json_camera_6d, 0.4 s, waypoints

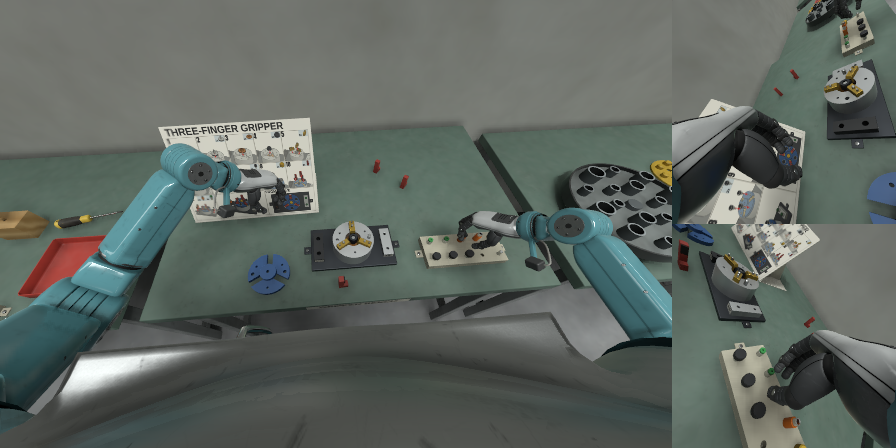R 368 45 614, 0 52 85, -62 -67 41, 21, tips 16 29 124, 24 65 125, 7 65 125. L -173 -52 594, 0 52 85, -71 60 -37, 30, tips 15 -24 124, 24 -69 126, 6 -69 126. Base. Camera 651, 0 -53 -85
{"right": {"position": [0.368, 0.045, 0.614], "rotation": [-0.787, 0.524, -0.324, -0.616, -0.672, 0.410], "gripper": 0.021, "thumb": [0.016, 0.029, 0.124], "index": [0.024, 0.065, 0.125], "middle": [0.007, 0.065, 0.125]}, "left": {"position": [-0.173, -0.052, 0.594], "rotation": [0.705, 0.605, -0.371, -0.710, 0.599, -0.370], "gripper": 0.030, "thumb": [0.015, -0.024, 0.124], "index": [0.024, -0.069, 0.126], "middle": [0.006, -0.069, 0.126]}, "base": [0.000, 0.000, 0.000]}

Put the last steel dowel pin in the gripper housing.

{"right": {"position": [0.503, 0.062, 0.621], "rotation": [-0.823, 0.486, -0.295, -0.568, -0.699, 0.434], "gripper": 0.021, "thumb": [0.015, 0.029, 0.124], "index": [0.024, 0.065, 0.125], "middle": [0.007, 0.065, 0.125]}, "left": {"position": [-0.173, -0.052, 0.594], "rotation": [0.705, 0.605, -0.371, -0.710, 0.599, -0.371], "gripper": 0.030, "thumb": [0.016, -0.024, 0.124], "index": [0.024, -0.069, 0.126], "middle": [0.006, -0.069, 0.126]}, "base": [0.000, 0.000, 0.000]}
